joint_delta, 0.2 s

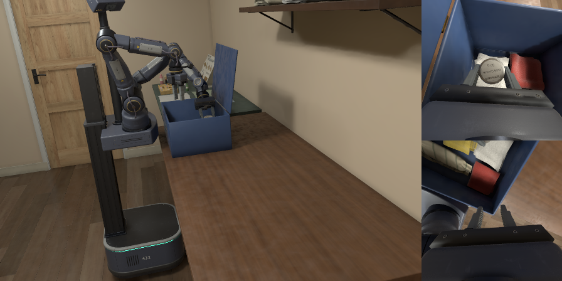R joints 0 -13 -4 117 -22 75 -29, 289 -308 302, 0 0 -100, 50 -87 0, 40. L joints -15 61 27 89 -5 22 -60, 447 -213 146, 0 -70 -72, -100 0 0, 53. Torso joints 545. Base. Camera 70 -2145 711, 18 93 -33, 97 -22 -8

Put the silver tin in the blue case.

L480555490468492474498492
